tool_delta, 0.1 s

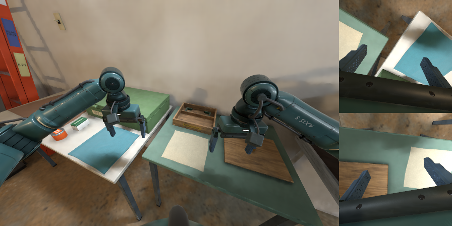R 203 313 245, 0 100 0, -100 0 6, 110. L -160 311 316, 0 100 0, -100 0 6, 110. Base. Camera 481, 0 56 83, 100 0 0

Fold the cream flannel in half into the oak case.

R500500500 L500500500 B556496522
